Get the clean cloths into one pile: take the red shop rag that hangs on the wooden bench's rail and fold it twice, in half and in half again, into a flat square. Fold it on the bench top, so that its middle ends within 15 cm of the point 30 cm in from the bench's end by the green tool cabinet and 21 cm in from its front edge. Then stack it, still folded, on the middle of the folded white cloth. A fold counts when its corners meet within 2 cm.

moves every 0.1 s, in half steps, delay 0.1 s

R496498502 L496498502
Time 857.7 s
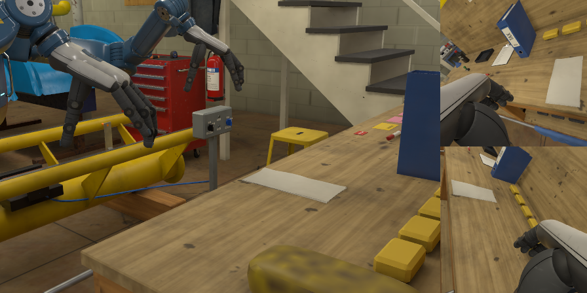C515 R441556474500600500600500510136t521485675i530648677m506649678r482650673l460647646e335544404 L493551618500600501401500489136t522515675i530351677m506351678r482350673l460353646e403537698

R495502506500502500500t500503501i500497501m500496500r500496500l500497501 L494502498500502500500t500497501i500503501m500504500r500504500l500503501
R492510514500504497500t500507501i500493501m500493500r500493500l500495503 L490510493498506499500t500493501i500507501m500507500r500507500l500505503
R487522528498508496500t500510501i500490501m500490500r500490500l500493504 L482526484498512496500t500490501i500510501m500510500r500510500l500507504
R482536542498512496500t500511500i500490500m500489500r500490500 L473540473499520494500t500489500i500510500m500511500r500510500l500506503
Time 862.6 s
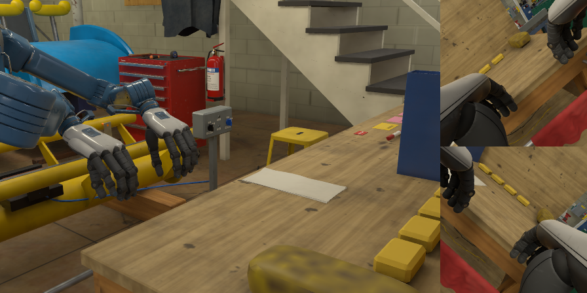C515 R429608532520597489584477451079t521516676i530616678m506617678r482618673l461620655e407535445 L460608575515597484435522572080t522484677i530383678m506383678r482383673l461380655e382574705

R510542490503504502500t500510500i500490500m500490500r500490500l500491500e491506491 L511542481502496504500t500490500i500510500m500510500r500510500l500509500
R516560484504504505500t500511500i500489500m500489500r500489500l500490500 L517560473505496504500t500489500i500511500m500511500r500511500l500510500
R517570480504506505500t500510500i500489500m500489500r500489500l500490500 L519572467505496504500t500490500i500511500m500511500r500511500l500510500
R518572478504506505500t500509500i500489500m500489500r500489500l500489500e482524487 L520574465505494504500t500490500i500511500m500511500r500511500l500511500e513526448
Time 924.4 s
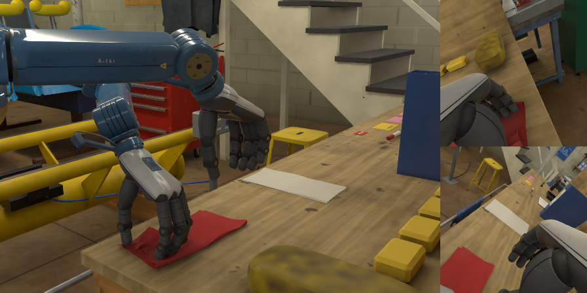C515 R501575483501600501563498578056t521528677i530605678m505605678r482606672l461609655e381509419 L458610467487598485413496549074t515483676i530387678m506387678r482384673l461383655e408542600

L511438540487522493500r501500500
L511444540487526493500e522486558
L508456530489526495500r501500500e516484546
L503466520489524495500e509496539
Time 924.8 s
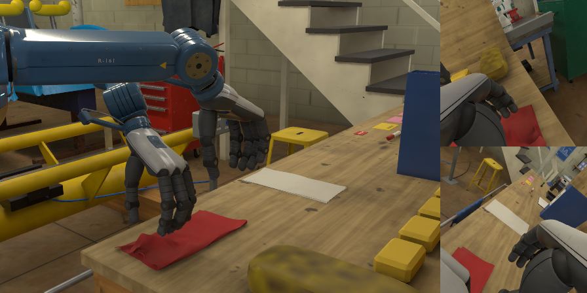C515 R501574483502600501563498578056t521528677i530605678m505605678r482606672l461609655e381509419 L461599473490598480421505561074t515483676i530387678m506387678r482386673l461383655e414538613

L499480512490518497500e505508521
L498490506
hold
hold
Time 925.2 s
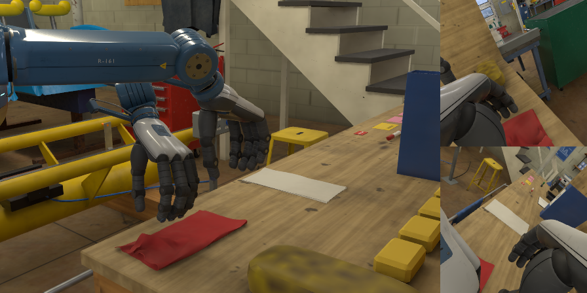C515 R501575483501600501563498578056t521528677i530605678m505605678r482606672l461609655e381509419 L462594476491597476430511570074t515483676i530387678m506387678r482386673l461383655e415537620

L498496503500500500500
hold
Lt501500500i500498500
Lt527487502i501485500m500492502r500498500
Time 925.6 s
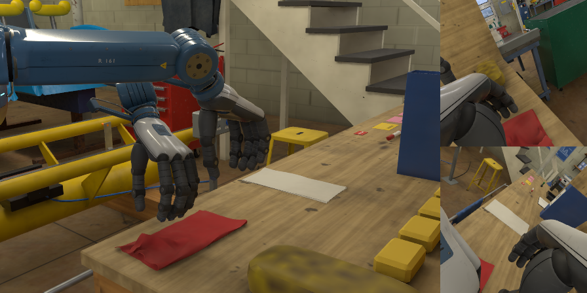C515 R501575483502600501563498578056t521528677i530605678m505605678r482606672l461609655e381509419 L462594476490596476430511570074t515483676i530387678m506387678r482386673l461383655e415537620

Lt566457491i503455491m500464503r499481501l498494499
Lt580426468i506427472m500431492r496447493l493482496
Lt553406443i506437470m500412469r494424475l486458481
Lt502410437i505461475m501435467r495438472l485451469
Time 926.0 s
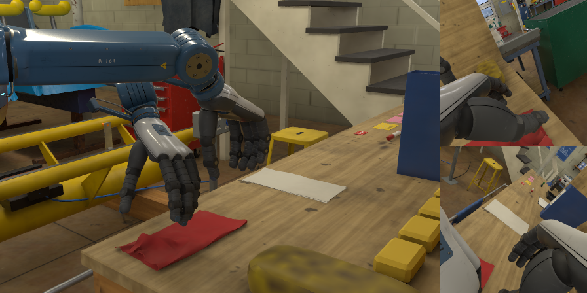C515 R501575483501600501563498578056t521528677i530605678m505605678r482606672l461609655e381509419 L462594476490596475430511570078t593429659i534327662m506333677r480349671l457371652e415537620

Lt480441457i502486488m501468476r497469480l490465474
Lt490477479i501493493r499492493l496485486
Lt495499501i495513512m499510508r500502501l500498497
Lt495522515i487557535m498574531r501534519l500512509
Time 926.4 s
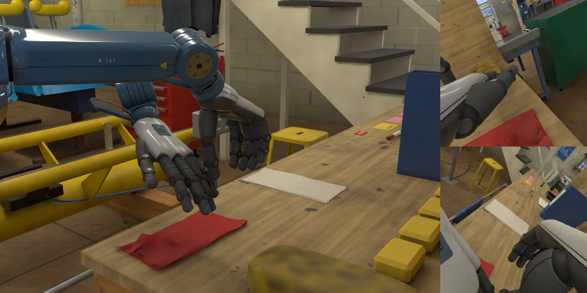C515 R501575483502600501563498578056t521528677i530605678m505605678r482606672l461609655e381509419 L462594476490596475430511570041t587356605i537302643m506285648r476302646l444328624e415537620

Lt480542521i487603537m500635503r506606514l509562524
Lt464558510i494606519m503631456r509632462l519605496
Lt456559494i500573500m504575430r508595432l522598453
Lt465542490r504534437l507553444
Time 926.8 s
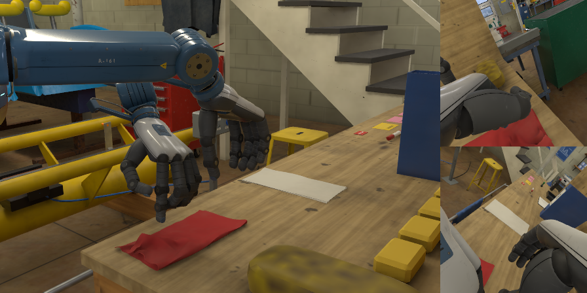C515 R501575483501600501563498578056t521528677i530605678m505605678r482606672l461609655e381509419 L461594476490597476430510570000t558405625i524411682m507430637r484430639l461416638e415537620

Lt482520494i500511497l505511464
L497498500t492504497m500501495r500501491l504499488
Rt501500500i500501500 Lt498502498i500503499l502500494
Rt525512500i501516501m500508502r500502501 Lt498502498
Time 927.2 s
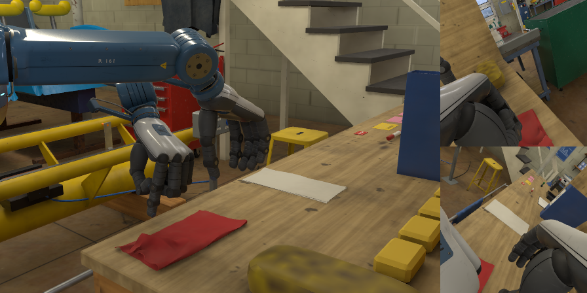C515 R501575483501600501563498578056t521528677i530605678m505605678r482606672l461609655e381509419 L462594476490596476430511570000t533435616i524430678m508438607r486443595l467445587e415537620

Rt561540488i503552493m500538504r499517502l498507499
Rt573570465i506582472m500569496r497545499l491527494 Lt498500499
Rt547588443i507575462m501587476r494583476l487545484
Rt499583439i504540473m501564472r495571472l486552471
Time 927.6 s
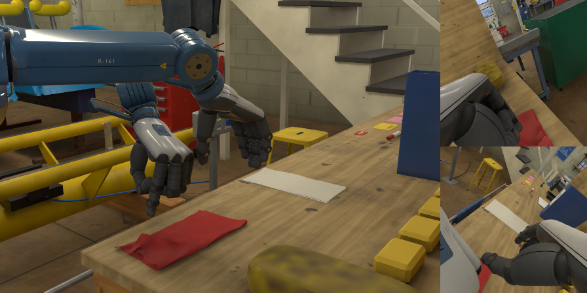C515 R501575483502600502563498578067t594579656i534674663m505660680r480638674l455627652e381509419 L462594475490596476430511570000t530437614i524432677m508439606r486443594l469445585e415537620

Rt485549461i502513488l492533478
Rt491517485i500504496
Rt496498503i495487513m500487509r500499501
Rt493479516i487443536m499431525r501464520l501486511
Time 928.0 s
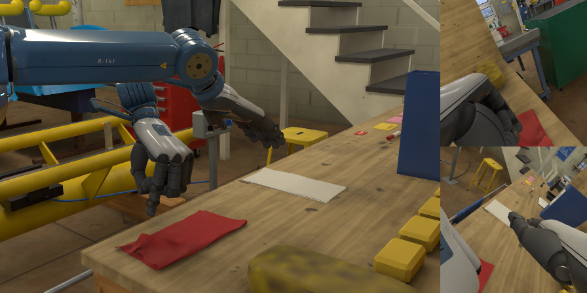C515 R501575483502600502563498578040t588642607i537699643m506708655r476696647l445669627e381509419 L462594476490596476430511570000t530437614i524432677m508439606r486443594l469445585e415537620

Rt478460519i487396538m500372494r506393512l508440522
Rt463442509i493390518m502378447r509369459l519396492
Rt454441492m504429428r508408430l521407451
Ri502468495r504467443l506449439
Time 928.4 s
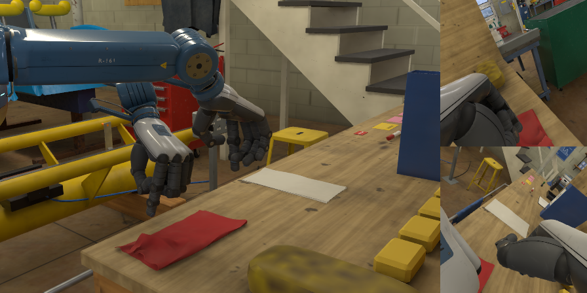C515 R501575483501600501563498578000t557594625i523587681m507569634r484568637l461582638e381509419 L462594476490596476430511570000t530437614i524432677m508439606r486443594l469445585e415537620

Rt485481494i500492498l506489466
Rt495497498i500495498r500499491l505500492
R496498502t498498499i500496499m500500499l502501496 L496498502
R492498494501500498500t498498498r500501495 L493500503498504496500
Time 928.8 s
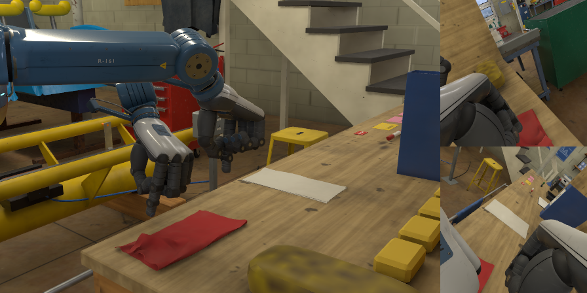C515 R501575483502600501563498578000t533565616i524570677m509562606r486556597l468554589e381509419 L462594475490596476430511570000t530437614i524432677m508439606r486443594l469445585e415537620

R484500484502502497500t498499498 L487502501497508490500
R472506470505504496500 L482506502494510484500
R463508459507504493500 L476510500492514477500
R461510452509504491500 L473514500491516474500
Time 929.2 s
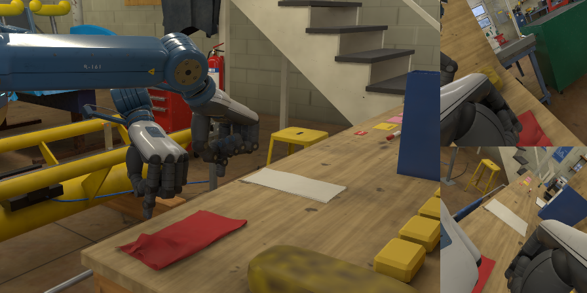C515 R497576478504600504564495576000t530563614i524568677m509562606r486557594l468556585e376510416 L459596475498596473436519574000t530437614i524432677m508439606r486443594l469445585e416539622

R459510451510504493500 L471514499490518473500
R457514450510504493500 L474516501490518473500
R457518450510504493500 L476516502492518477500
R451524448511506491500 L477514501493514483500
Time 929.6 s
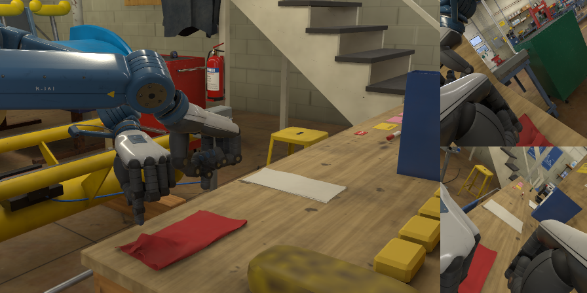C515 R489579467511599511566485574000t530563614i524568677m509562606r486557594l468556585e362514408 L455599474513593467452535580000t530437614i524432677m508439606r486443594l469445585e415545628

R444534447514508488500 L483512500494508488500
R437542447515510486500 L486510495
R433548449516510484500 L489506495
R434552455516508484500 L494506495500502500500
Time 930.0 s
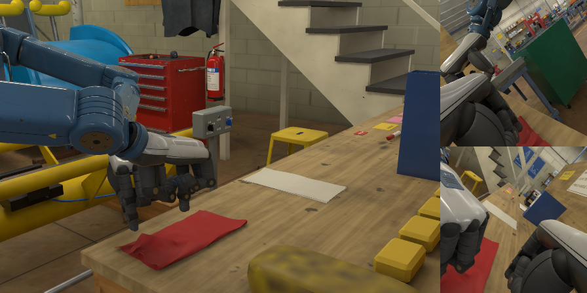C515 R478587455521596519568471567000t530563614i524568677m509562606r486557594l468555585e344516402 L452602473519591463459541582000t530437614i524432677m508439606r486443594l469445585e413552630

R440552464514508488500 L495508496
R447552481510506493500 L497506498
R452550498508502496500 L497506498e499498484
R459546510 L497506498e499498484
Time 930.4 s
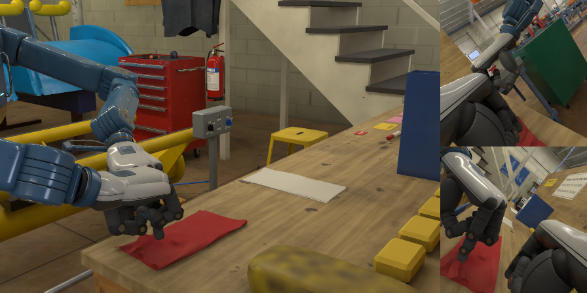C515 R466599449531591526568460561000t530563614i524568677m509562606r486557594l468555585e329515399 L452604472518591463460541582000t530437614i524432677m508439606r486443594l469445585e413552629

R466540513500500500500 L497506498e498502486
R475528511 L497504500e497506488
R483516510 L497502500e497502490
R491506506 Le500498490
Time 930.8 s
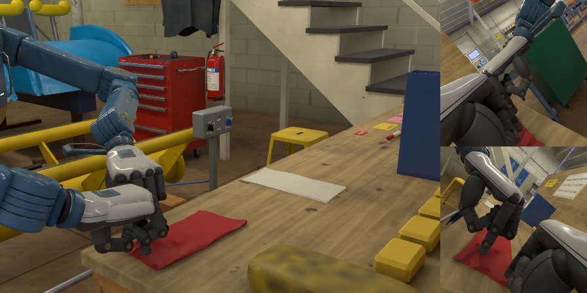C515 R460607451531591527568459560000t530563614i524568677m509562606r486557594l468555585e326515399 L451606471518591463460541582000t530437614i524432677m508439606r486443594l469445585e412553628

hold
hold
hold
hold
hold
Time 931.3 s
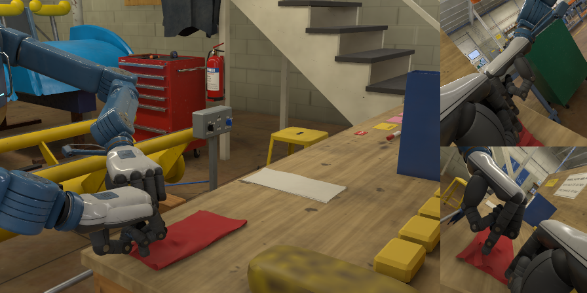C515 R459608451531591527568459561000t530563614i524568677m509562606r486557594l468555585e326515399 L452606471518591463460541582000t530437614i524432677m508439606r486443594l469445585e412553628

hold
L498496503
R499496504
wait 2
R497496500502500501500 L496498502
R495498504504498508500 L498498503
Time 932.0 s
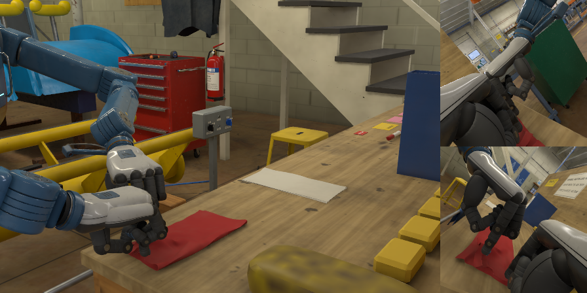C515 R459608451531591527568459561000t530563614i524568677m509562606r486557594l468555585e326515399 L452606471518591463460541582000t530437614i524432677m508439606r486443594l469445585e412553628

R493502507508494513500 L499500504498500499500
R491504509512492518500 L500502507497500498500
R492506511515490523500 L500502507494500498500
R489506515516490526500 L498500506494500498500
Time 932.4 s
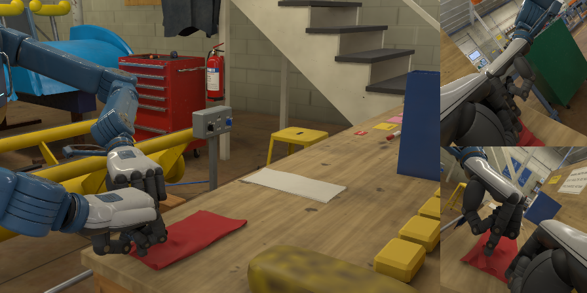C515 R458609452522592533570462561000t530563614i524568677m509562606r486557594l468555585e329516399 L452606472519591462460542582000t530437614i524432677m508439606r486443594l469445585e412554629

R489508512514492522500 L499502504494500498500
R490510510509494514500 L498506503
R493512510 L498510503
R496508512500500503500 L497510500
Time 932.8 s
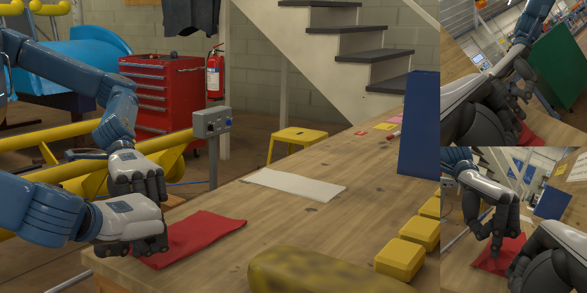C515 R455611455505590543572466561000t530563614i524568677m509562606r486557594l468555585e336518400 L452607472520589459461546580000t530437614i524432677m508439606r486443594l469445585e410559631

R500504510 L498512499
R501504508 L500514500
R503506507 L499516502
R501504506 L499512502
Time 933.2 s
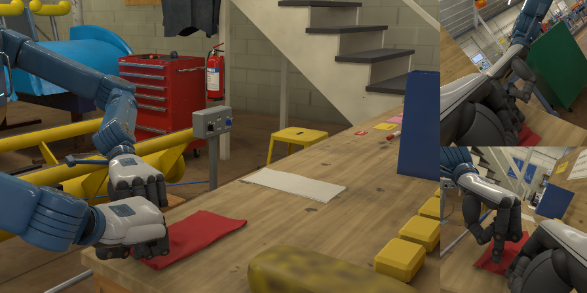C515 R455613457504590544572467561000t530563614i524568677m509562606r486557594l468555585e338519401 L452611472520589459461546580000t530437614i524432677m508439606r486443594l469445585e410561630

R498502503 L497508500
R497502500i500499500 L496504502
L496502502
Ri500501500
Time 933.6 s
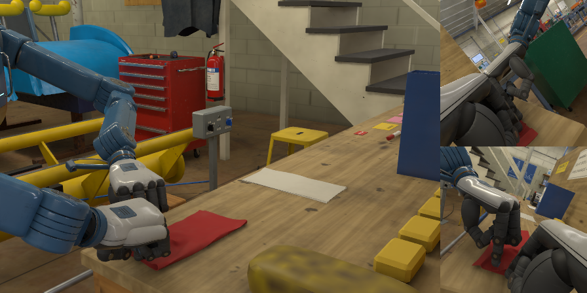C515 R456614457504590544572467561000t530563614i524568677m509562606r486557594l468555585e338519401 L452613472520589459461546580000t530437614i524431677m508439606r486443594l469445585e409562630

Ri500501500 L499498502
hold
Ri499503501 Li500501500
R496498502
R496494502
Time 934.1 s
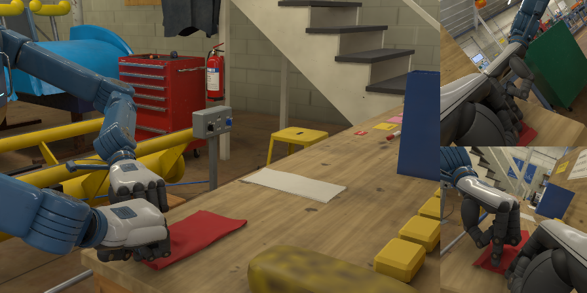C515 R456614457504590544572467561000t530563614i525566676m509562606r486557594l468555585e338519401 L453613472520589459461546580000t530437614i524431677m508439606r486443594l469445585e409562630

R498490503
R499488504
R501490506i500501500
R503494507i500501500
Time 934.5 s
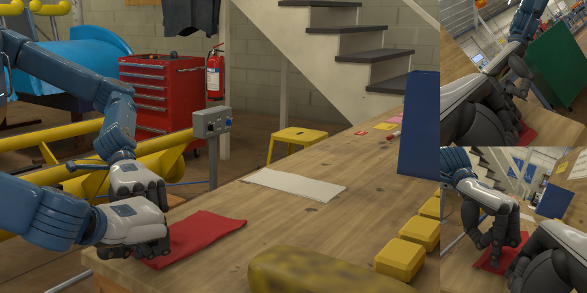C515 R456613458504590544572467561000t530563614i524568677m509562606r486557594l468555585e338519401 L453613472520589459461546580000t530437614i525433676m508439606r486443594l469445585e409562630

R503498507i500501500
R501504506 Li500498501
R498508503 L497500500
R498508503
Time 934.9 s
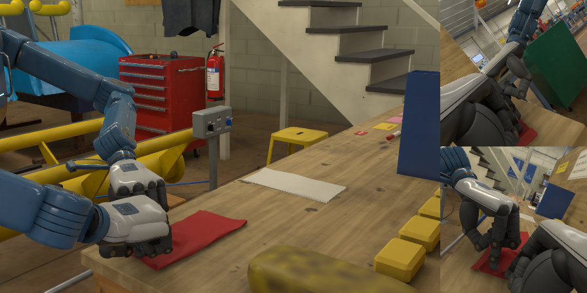C515 R457613458504590544572467561000t530563614i525566676m509562606r486557594l468555585e339519401 L453613472520589459461546580000t530437614i525433677m508439606r486443594l469445585e409562630

R499504502 L498500503
hold
L496500502i499500500
Ri499504501 L492500504
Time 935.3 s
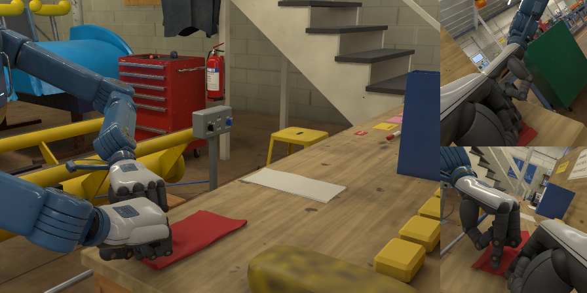C515 R457614459504590544572467561000t530562614i525565676m509562606r486557594l468555585e339519401 L453613472520589459461546580000t530437614i525431677m508439606r486443594l469445585e409563630

L489500509
L487500511i500502499
Ri499505502 L490500510i500503499
L490498510
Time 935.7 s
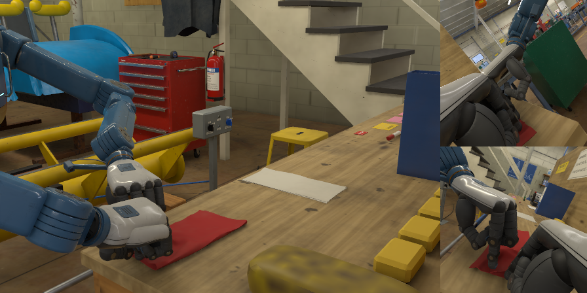C515 R457614459504590544572467561000t530562614i525565676m509562606r486557594l468555585e339519401 L451613473520589459461546580000t530437614i524429678m508439606r486443594l469445585e408564632

Ri499506502 L487498511i500504499e500498503
Ri499506502 L487500511e500498503
L490500507i500504499e501498498
Le501498496
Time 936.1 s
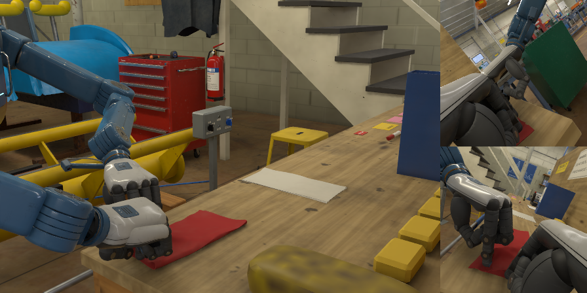C515 R456614458504590544572467561000t530563614i525567677m509562606r486557594l468555585e339519401 L449613475520589459461546580000t530437614i524432677m508439606r486443594l469445585e408565634

hold
Ri499505501
hold
Ri499504501
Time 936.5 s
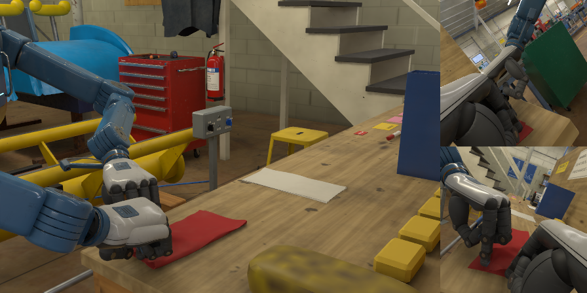C515 R456614458504590544572467561000t530563614i524568677m509562606r486557594l468555585e339519401 L448613475520589459461546580000t530437614i524432677m508439606r486443594l469445585e408565634

Ri499506502
L496498505
L493500507
L490500510i500502499
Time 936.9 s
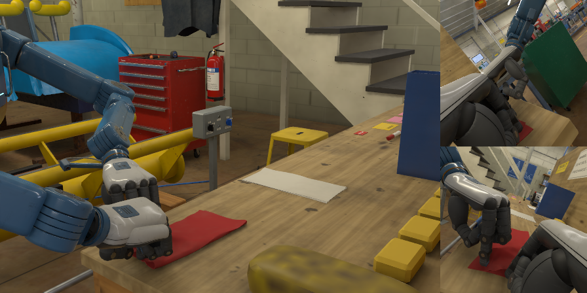C515 R456614458504590544572467561000t530563614i524569677m509562606r486557594l468555585e339519401 L448613476520589459461546580000t530437614i524432677m508439606r486443594l469445585e408565634

Ri499504501 L490500510
L489500509
Ri499503501 L489498509i500503499
Ri499505501 L487498511
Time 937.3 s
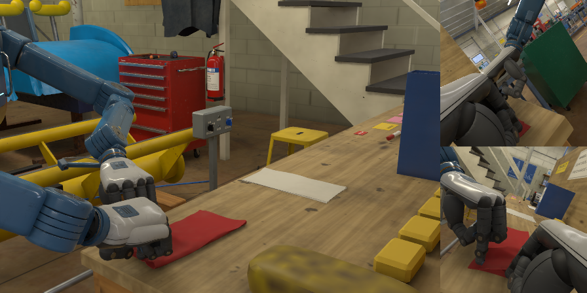C515 R456614458504590544572467561000t530563614i524569677m509562606r486557594l468555585e339519401 L446614477520589459461546580000t530437614i524432677m508439606r486443594l469445585e407567636

L489498509i500503499
Ri499502500 L489498509
Ri499504501 L489500509i501504498
L490498507
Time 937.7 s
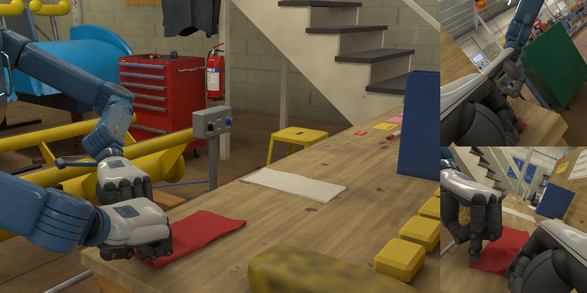C515 R457614459504590544572467561000t530563614i524568677m509562606r486557594l468555585e340519401 L444614479520589459461546580000t530437614i525433676m508439606r486443594l469445585e407568638

Li501505498
hold
Li500504498
Li501505498
Ri499504501 L496496505
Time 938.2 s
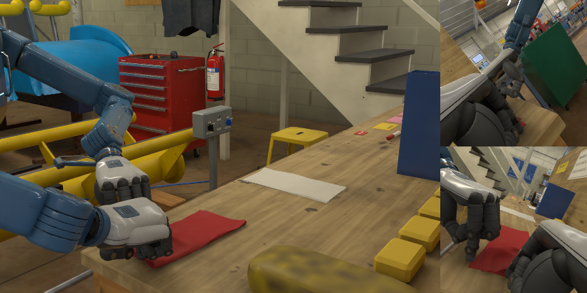C515 R457614459504590544572467561000t530563614i524569677m509562606r486557594l468555585e339519401 L443613479520589459461546580000t530437614i525437675m508439606r486443594l469445585e406568639

L495490506i501505498
L503482502i499498501
L514476491i498492503
L522478479i498491504
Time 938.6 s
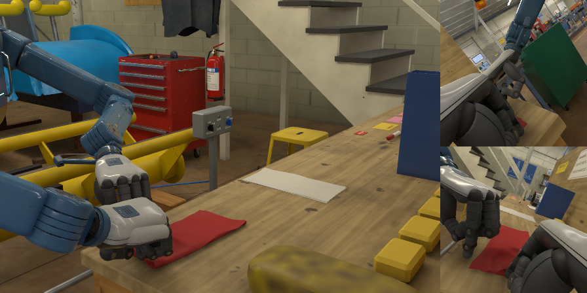C515 R457614459504590544572467561000t530563614i524569677m509562606r486557594l468555585e339519401 L443612480520589459461546580000t530437614i526441673m508439606r486443594l469445585e407568640

L529486474e512468462
L526496474i500499501e509476464
L521506481i500500501e502490467
L514514488e496502475
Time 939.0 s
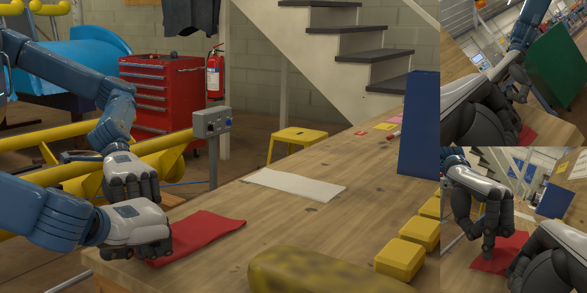C515 R457614459504590544572467561000t530563614i524569677m509562606r486557594l468555585e339519401 L449609475520589459461545580000t530437614i524432677m508439606r486443594l469445585e409561634

L506514495e494508484
L500514500e495510489
L497510500e494510491
L499506502e496506492
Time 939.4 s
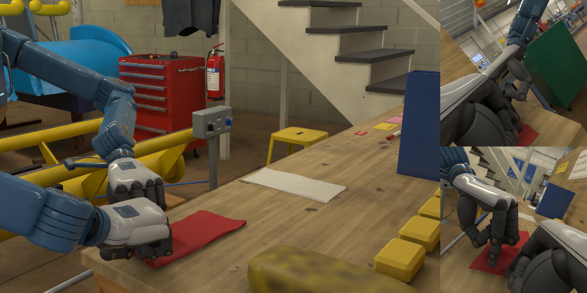C515 R457614459504590544572467561000t530563614i524569677m509562606r486557594l468555585e339519401 L451613473520589459461545580000t530437614i525432677m508439606r486443594l469445585e409562631

L498502503e497502493
L496502505e499502494
L494502505e500502497
Ri499505501 L491500509i500501500e500502500
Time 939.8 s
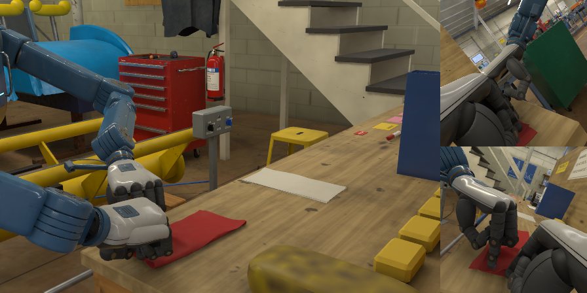C515 R457614459504590544572467561000t530563614i524569677m509562606r486557594l468555585e339519401 L451614473520589459461546580000t530437614i524431677m508439606r486443594l469445585e408563631

L490500510e499502502
L490500510i500503499e499502502
Ri499507501 L490500510e499502502
L489500509i501504498e499502502
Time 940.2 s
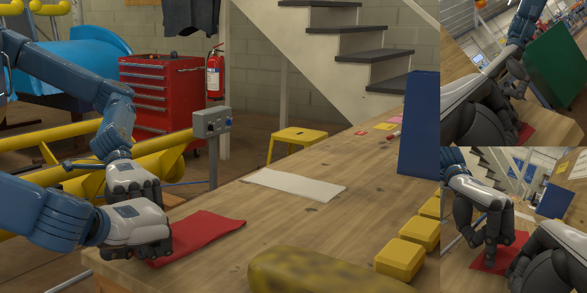C515 R457614459504590544572467561000t530563614i524568677m509562606r486557594l468555585e339519401 L450614474520589459461546580000t530437614i524430678m508439606r486443594l469445585e408565633

Ri499508502 L489500509e499502502
L489502509i500503499e500502503
Ri498508502 L490500510e500500503
Ri498508502 L490500510i500499500e500500503
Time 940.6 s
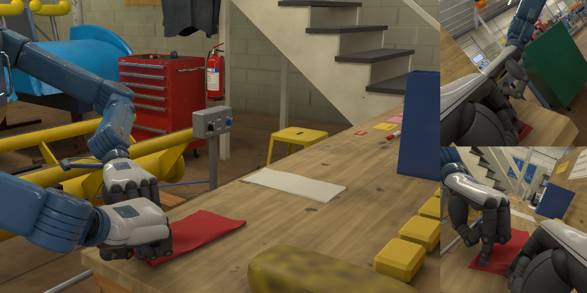C515 R457614458504590544572467561000t530563614i524569677m509562606r486557594l468555585e339519401 L448614476520589459461546580000t530437614i524431677m508439606r486443594l469445585e408566635

Ri498508502 L489500509i501505498e499500502
L491500509i501505498
L495500504i501509497
Li502510496
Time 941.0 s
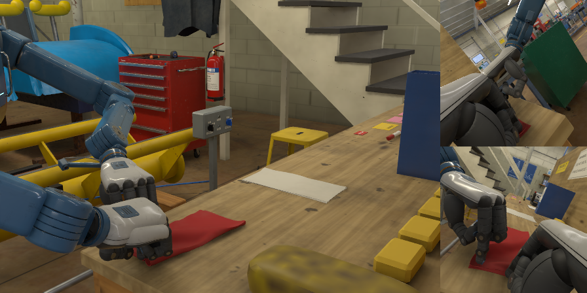C515 R456614458504590544572467561000t530563614i524570678m509562606r486557594l468555585e339519401 L446614478520589459461546580000t530437614i525432676m508439606r486443594l469445585e407567637

Li502510496
hold
hold
Ri499506501 Li501506497
